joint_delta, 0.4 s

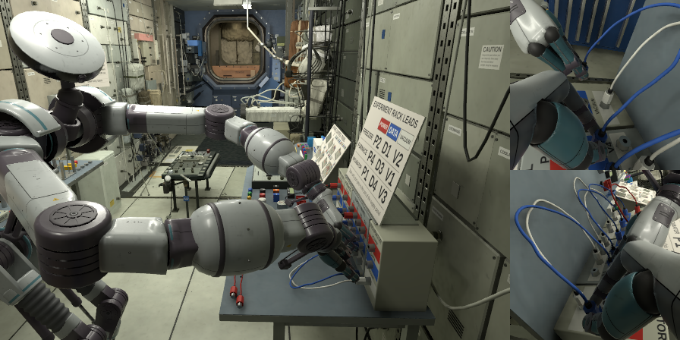R joints 105 47 -84 73 113 -38 -95, 953 -261 117, 65 0 -76, 0 100 0, 5, tips 22 41 153, 24 75 155, 8 56 78. L joints 116 15 -104 65 85 -20 -48, 987 -117 114, 70 1 -71, -1 100 0, 3, tips 24 -42 153, 24 -74 156, 9 -56 79. Torso joints 424. Base. Camera 746 -1047 653, -5 95 -32, 100 5 -1

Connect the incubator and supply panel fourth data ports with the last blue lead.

R499500500500500500500496t500514496i502488496m500500500 L513502480518457511560497t501467487i506534485m500500500 B501500500
